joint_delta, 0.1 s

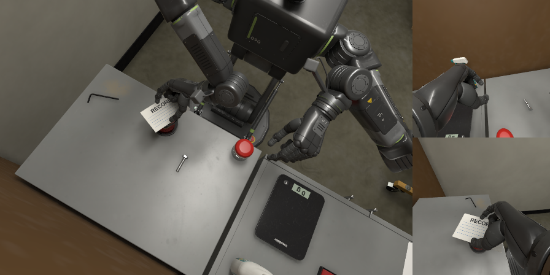R joints 136 12 -124 109 -78 104 25, 461 -165 122, 52 -23 -82, -40 -92 1, 38, tips 16 10 124, 16 80 126, 6 45 63, -10 43 56, -22 42 50. L joints 96 49 -51 133 55 -94 91, 470 137 257, 41 -38 -83, -91 -24 -34, 16, tips 15 -25 124, 15 -68 125, 6 -44 74, -10 -40 66, -22 -39 60. Torso joints 210. Camera 745 8 853, -34 -3 -94, -47 87 14

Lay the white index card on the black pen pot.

R491498496503494494509485t501517498i501483498m500500501r500499500l501500500 L500500500500500500500499t500501500i499500500m500500500r500500500l500500500
